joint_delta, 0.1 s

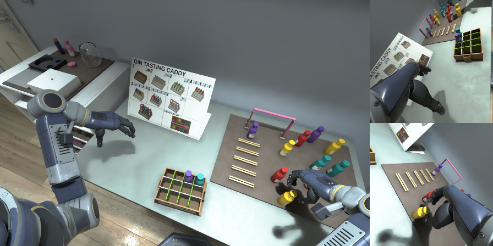R joints 36 -3 13 120 34 -97 -52, 335 -334 127, 0 1 -100, 97 24 1, 37, tips 15 21 125, 23 73 125, 7 73 125, -10 40 66, -21 39 59. L joints 43 29 -13 97 50 -115 -65, 427 299 183, 0 0 -100, -50 87 0, 96, tips 15 12 123, 21 -106 124, 4 -106 125, -13 -107 122, -28 -104 102. Torso joints 635. Base. Camera 108 9 711, 63 8 -78, 12 -99 0

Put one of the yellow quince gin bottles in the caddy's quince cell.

R497479498486499533485499t500501500i500500500m500499500r500500500l500501500 B500500500
